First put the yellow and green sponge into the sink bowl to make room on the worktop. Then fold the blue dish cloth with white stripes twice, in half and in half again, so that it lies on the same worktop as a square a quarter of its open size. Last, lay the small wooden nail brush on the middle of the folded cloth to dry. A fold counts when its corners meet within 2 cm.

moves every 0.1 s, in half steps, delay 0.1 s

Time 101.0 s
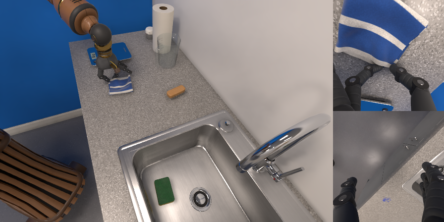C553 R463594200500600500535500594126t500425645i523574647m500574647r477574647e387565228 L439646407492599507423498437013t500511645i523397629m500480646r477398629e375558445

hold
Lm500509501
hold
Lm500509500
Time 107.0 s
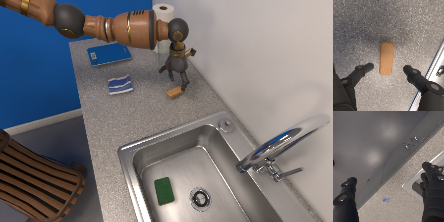C553 R463595200500600500535500594126t500425645i523574647m500574647r477574647e387565228 L520632388512599498556491418059t500540645i523397629m500462647r477398629e427570387

L497556503500500497500
L498548501
R498498501 L498530501
hold
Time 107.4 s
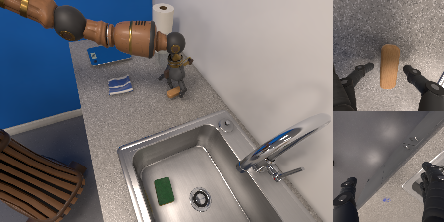C553 R463595200500600500535500594126t500425645i523574647m500574647r477574647e387565228 L519644389512599498556491418059t500540645i523397629m500462647r477398629e428571385

hold
hold
Lt500496500m500504500
Lt500488500m500512500
Lt500488500m500512500
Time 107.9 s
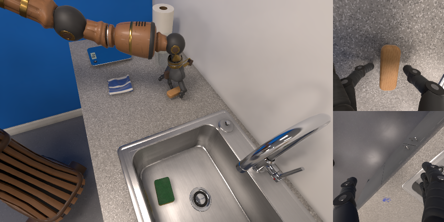C553 R463595200500600500535500594126t500425645i523574647m500574647r477574647e387566228 L520644389513599498556491418057t500538645i523397629m500464647r477398629e428570385

Lt500488500m500512500
Lt500487500m500513500
Lm500508500
Lt500496499i500501501m500506498r500501501
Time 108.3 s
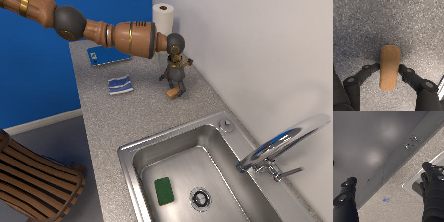C553 R463595200500600500535500594126t500425645i523574647m500574647r477574647e387566228 L520644389513599498556491418032t500526646i523397629m500476648r477398629e428570385

Lt500493496i500506505m500514494r500504504
Lt500489495m500521491r500506505
Li500506505m500519492r500506505
Lt500486496i500506505m500520493r500506505
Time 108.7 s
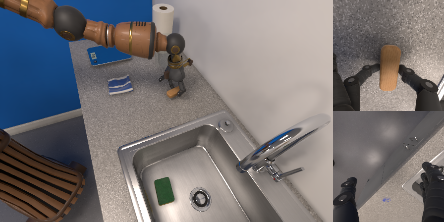C553 R463595200500600500535500594126t500425645i523574647m500574647r477574647e387566228 L520644389513599498556491418031t500526645i523402633m500477646r477402633e428570385

Li500506505r500506505
Li500507505r500507505
Li500507505r500507505
hold
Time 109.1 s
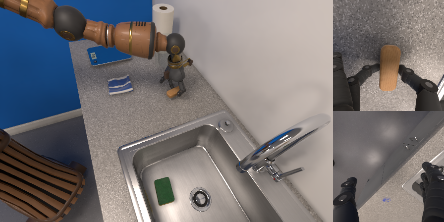C553 R463595200500600500535500594126t500425645i523574647m500574647r477574647e387566228 L519644389513599498556491418030t500526645i523409638m500477646r477409638e428570385

L500494500i500504503r500504503
L497472500500504500500
L493448501500506500500i500500499r500501500
L477440504500508500500
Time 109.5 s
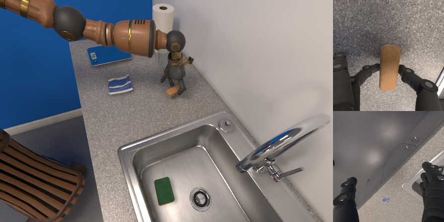C553 R463595200500600500535500594126t500425645i523574647m500574647r477574647e387566228 L519640389513599498555491417030t500526645i523413641m500477646r477413641e427571386

L456444507500510500500
L438454512500510500500
L420474515498510501500
L404488515498512501500
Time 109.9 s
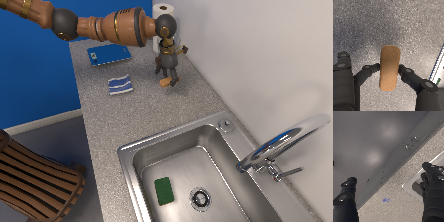C553 R463595200500600500535500594126t500425645i523574647m500574647r477574647e387565228 L509629391513599497549491413030t500526645i523416643m500477646r477417644e417577396

L394494516498512501500
L390496517498512501500
L391496516500510503500
L397496516500510503500
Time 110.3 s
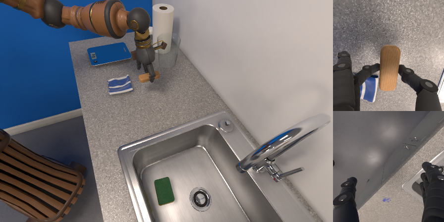C553 R463595200500600500535500594126t500425645i523574647m500574647r477574647e387565228 L485627394513599497541491409030t500526645i523417643m500477646r477417644e398579418

L414496514498510501500
L430496511497508503500
L439498509497506503500
L444502509498506501500
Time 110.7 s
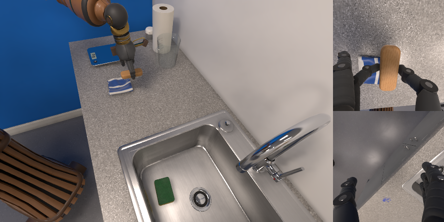C553 R463594200500600500535500594126t500425645i523574647m500574647r477574647e387565228 L467627397512599496535492407030t500526645i523417644m500477646r477417644e386563439

L448512508498506501500
L456522507498504501500
L458524507500504500500
L468526507
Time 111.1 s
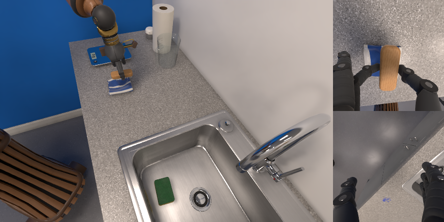C553 R463594200500600500535500594126t500425645i523574647m500574647r477574647e387565228 L456630398512599495531491405030t500526645i523417644m500477646r477417644e386540448

L483530502498502501500
L494532500
L497522500
hold
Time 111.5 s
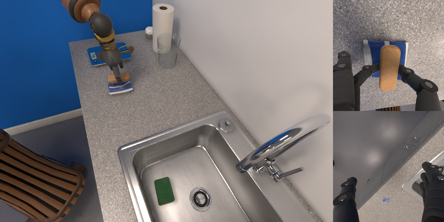C553 R463595200500600500535500594126t500425645i523574647m500574647r477574647e387566228 L452637399511599494530491405030t500526645i523417644m500477646r477417644e382543448

hold
hold
L500500500
L498506501
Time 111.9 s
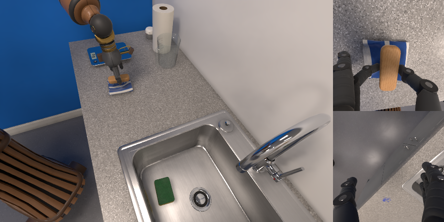C553 R463595200500600500535500594126t500425645i523574647m500574647r477574647e387566228 L452637399511599494530491405030t500526645i523417644m500477646r477417644e381546448

L498510501
L500510500
L500510500
L500510500
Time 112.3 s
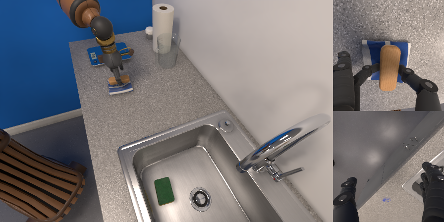C553 R463594200500600500535500594126t500425645i523574647m500574647r477574647e387566228 L452640399511599494530491405030t500526645i523417644m500477646r477417644e379551447

L499510498
L500510500
L498508501
hold
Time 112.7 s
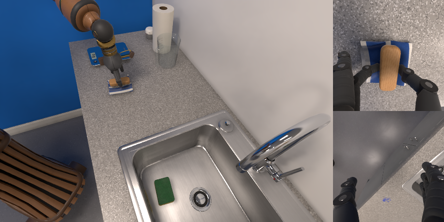C553 R463595200500600500535500594126t500425645i523574647m500574647r477574647e387566228 L452642399511599494530491405030t500526645i523417644m500477646r477417644e377555445

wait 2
Lt500491498i500496498m500513496r500496498
L500500500t500498499i500499499m500503499r500499499
Lt500501500i500501500m500499500r500500501
Lt500503500i500501501m500498500r500501501
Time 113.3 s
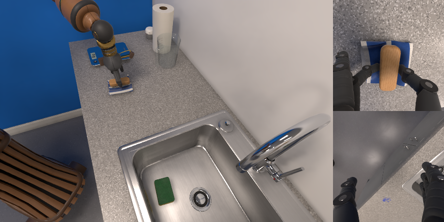C553 R463595200500600500535500594126t500425645i523574647m500574647r477574647e387566228 L452643399511599494530491405031t500526645i523415643m500477647r477416643e377556445

Lt500504500i500503502m500497500
Lt500506500i500500501m500495500r500498499
Lt500510500i500490493m500490500r500491494
Lt500508500i500491494m500491500r500486490
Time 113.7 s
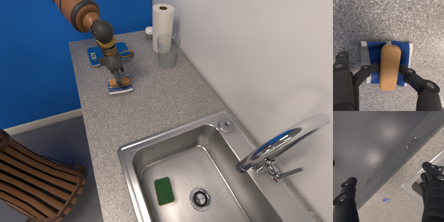C553 R463595200500600500535500594126t500425645i523574647m500574647r477574647e387566228 L452643399511599494530491405038t500530645i523417644m500473647r477417644e377556445

Li500486490r500490493
Lr500486489
hold
hold
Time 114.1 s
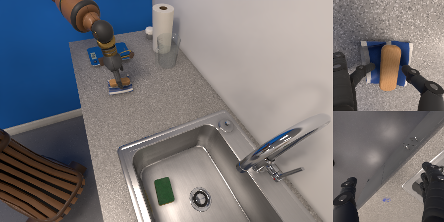C553 R463595200500600500535500594126t500425645i523574647m500574647r477574647e387566228 L452643399511599494530491405054t500537645i523408638m500465647r477407637e377556445

Li500490492r500493494
Lr500496496
Lr500496496
Li500496496r500498498
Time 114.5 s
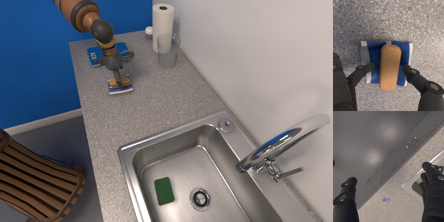C553 R463595200500600500535500594126t500425645i523574647m500574647r477574647e387566228 L452643399511599494530491405055t500537645i523401633m500465647r477399631e377556445

L500494500
L500476500i500498498
L500456500500500503500
L503438500496500511500i500497498
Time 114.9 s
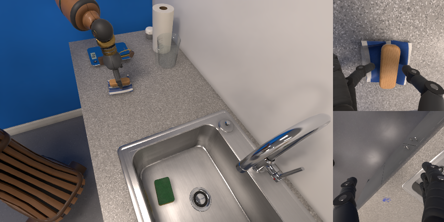C553 R463595200500600500535500594126t500425645i523574647m500574647r477574647e387566228 L452640399511599494530491405055t500537645i523400632m500465647r477397629e379552446

L513426497495502515500i500496496
L533426492496502511500i500497497
L547436490i500499499
L550452488
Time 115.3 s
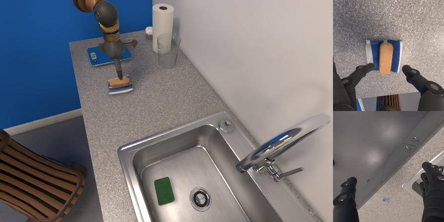C553 R463595200500600500535500594126t500425645i523574647m500574647r477574647e387566228 L456625398503600492530492405055t500537645i523398629m500465647r477397629e388535448

L549466489
L553470488
L562468483
L562466480
